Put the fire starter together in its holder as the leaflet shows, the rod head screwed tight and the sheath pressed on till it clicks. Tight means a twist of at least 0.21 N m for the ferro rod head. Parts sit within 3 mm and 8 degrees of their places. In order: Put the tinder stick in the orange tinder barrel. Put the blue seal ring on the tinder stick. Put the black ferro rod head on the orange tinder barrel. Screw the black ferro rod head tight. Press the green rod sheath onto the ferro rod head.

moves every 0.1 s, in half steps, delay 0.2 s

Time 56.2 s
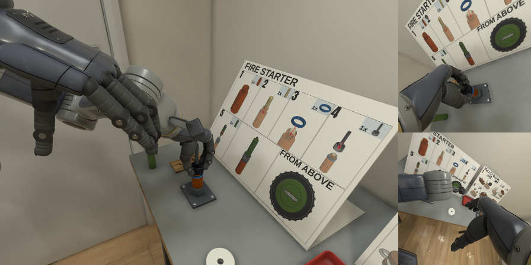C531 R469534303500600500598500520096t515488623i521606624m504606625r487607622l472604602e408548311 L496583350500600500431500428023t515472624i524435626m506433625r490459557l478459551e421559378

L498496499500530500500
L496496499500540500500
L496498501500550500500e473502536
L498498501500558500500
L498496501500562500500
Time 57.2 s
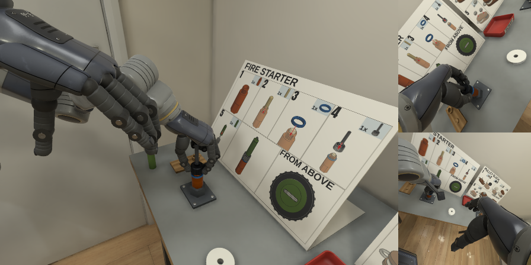C531 R468534303500600500598500520096t515488623i521606624m504606625r487607622l472604602e408548311 L496583350500600500401500511023t516473624i524435626m506434625r490457556l478459551e409560392

L498496501500562500500
L499496502500564500500
L498498501498564499500
L498498501498562499500
L498498501500562500500
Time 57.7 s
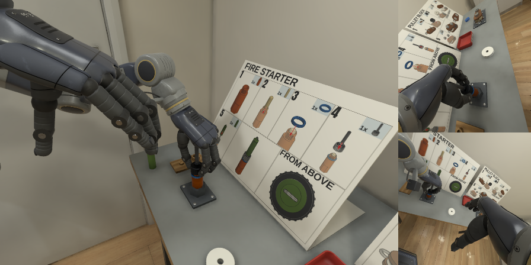C531 R468534303500600500598500520096t515488623i521606624m504606625r487607622l472604602e408548311 L496583350500600500424500565023t516472624i524435626m506434625r490457556l478459551e410555397

L499498502500562500500e538464497
L499498502500564500500
L498498499500564500500
L500498500500562500500
L500498500502562501500
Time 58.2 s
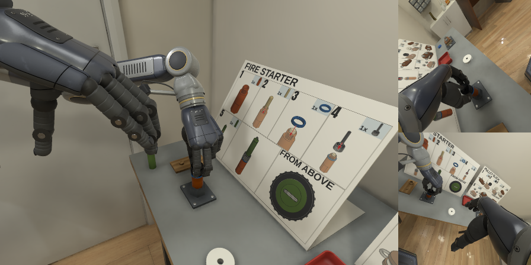C531 R468534303500600500598500520096t515488623i521606624m504606625r487607622l472604602e408548311 L496583350500600500474500597023t516472624i524435626m506434625r490457556l478459551e420547394

L500496500502562501500
L500496500500562500500
L500498500500554500500t499484496
L501498498502544501500
L499496498502534501500
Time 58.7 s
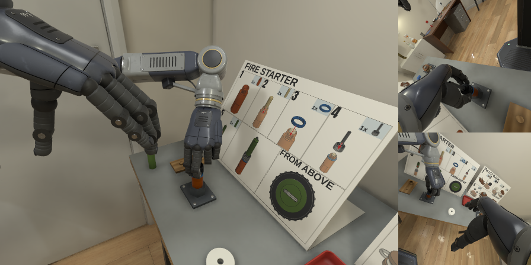C531 R468534303500600500598500520096t515488623i521606624m504606625r487607622l472604602e408548311 L496583350500600500530500595023t516472624i524435626m506434625r490457556l478459551e433536384

L499496498500524500500
L499498498500512500500
hold
hold
Lt499488497i499508498m500506498
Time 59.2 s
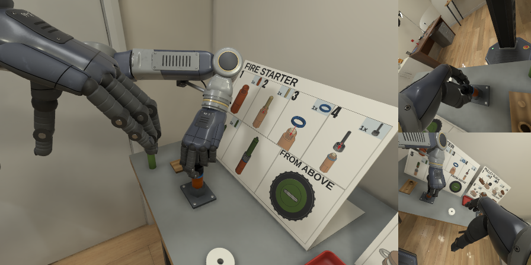C531 R468534303500600500598500520096t515488623i521606624m504606625r487607622l472604602e408548311 L496583350500600500548500588023t516472624i524435626m506434625r490457556l478459551e437532378

Lt500496499i500503499m500502499
Lt500501500i500499500m500499500
Lt500502500i500498500m500498500
Lt500503500i499497500m500497500
Lt500504500i500496500m500496500
Lt499505500i499494500m500496500r500502504l500501502
Lt499503500r500501504l500502505
Li499498500r500502507l500501504
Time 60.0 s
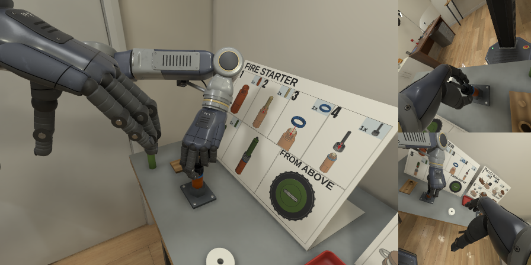C531 R468534303500600500598500520096t515488623i521606624m504606625r487607622l472604602e408548311 L496583350500600500548500588034t516478625i524429626m507428625r490458557l478459552e438532378

hold
Lr500500503l501500502
Lr500500502
Lr500500502l500500502
Ll500500502
Lr500500501
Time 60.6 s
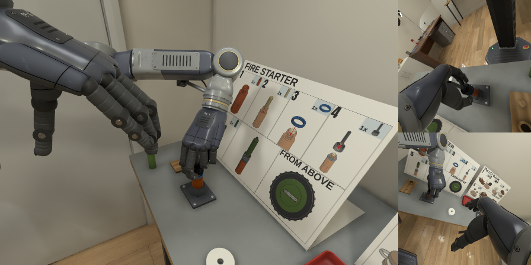C531 R468534303500600500598500520096t515488623i521606624m504606625r487607622l472604602e408548311 L496583350500600500548500588037t515479625i523427626m507427625r490459565l478460558e438532378

L498498499
L498498499500490500500
L497498497501478498500l500501501
L496500499501464498500e471524542
L496500499500452500500
L496498499499440502500
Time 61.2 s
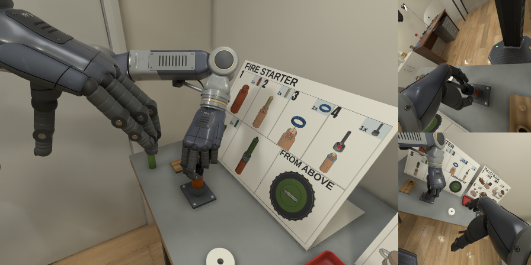C531 R468534303500600500598500520096t515488623i521606624m504606625r487607622l472604602e408548311 L496583350501600500533499594037t515479625i523427626m507427625r490459566l478461559e434535384

L496498499500430500500l501500500
L496498499500426500500
L496496499500426500500e444540534
L499498498500426500500
L497498497500426500500
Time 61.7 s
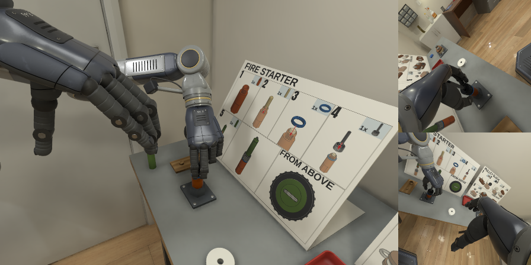C531 R468534303500600500598500520096t515488623i521606624m504606625r487607622l472604602e408548311 L496583350500600501469499595037t515479625i523427626m507427625r490459566l479461560e419547395

L497498497500424500500
L499500498500424500500
L497500495500426500500e478520498
L497498495500426500500
L499498498500424500500
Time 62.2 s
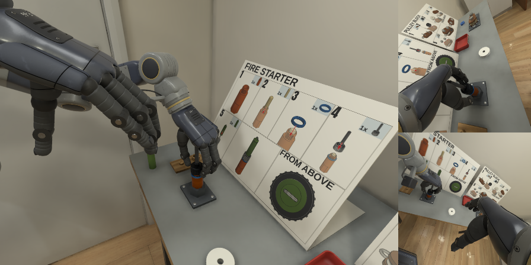C531 R468534303500600500598500520096t515488623i521606624m504606625r487607622l472604602e408548311 L496583350499600500414499551037t515479625i523427626m507427625r490459566l479461560e409556397

L499500498500424500500
L499500496500426500500
L501500498502426501500e531502467
L499500498502424501500
L499498498502426501500
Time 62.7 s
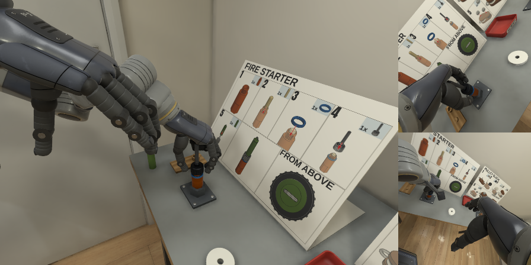C531 R468534303500600500598500520096t515488623i521606624m504606625r487607622l472604602e408548311 L496583350500600499402500482037t515479625i523427626m507427625r490459566l479461560e411560390

L499500496502436501500
L499498498502446501500e539488468
L499498498499460502500
L499498498499472502500
L497500497502486501500
